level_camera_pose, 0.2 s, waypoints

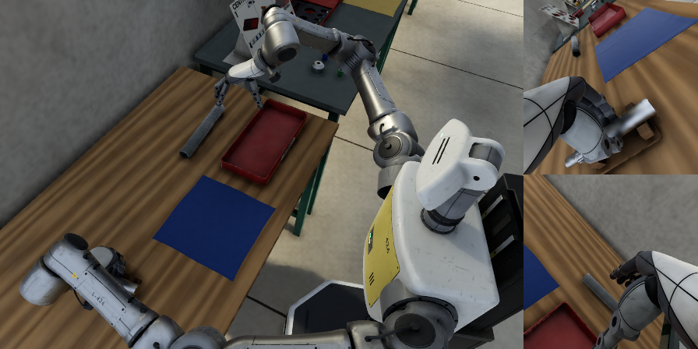R -29 735 847, 0 100 0, -98 0 17, 104, tips 9 -10 133, 25 112 135, 7 113 135, -11 113 131. L -339 944 389, -1 100 -1, -39 -1 -92, 21, tips 15 -30 134, 24 -68 135, 6 -68 136, -11 -67 132. Base. Camera 1803, 4 78 62, 100 -5 0
R493684462500600500402500517104t500500500i500500500m500500500r500500500 L415736347499600499461499408021t500500500i500500500m500500500r500500500 B500500500

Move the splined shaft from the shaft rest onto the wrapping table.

L416736347499600499462499408007t503465486i498521492m499512495r500506498
